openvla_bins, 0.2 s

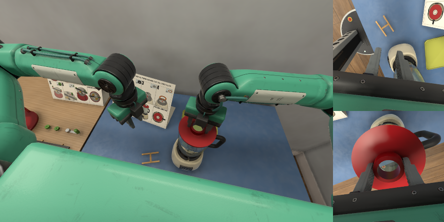R 115 57 469, 0 58 82, 91 33 -24, 54. L -111 37 466, 2 58 82, 60 -66 46, 28. Base. Head 12 54. Camera 1569, 0 -58 -82

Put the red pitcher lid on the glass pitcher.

128 127 127 128 128 128 101 128 128 128 128 128 128 65 128 128 128 128 128
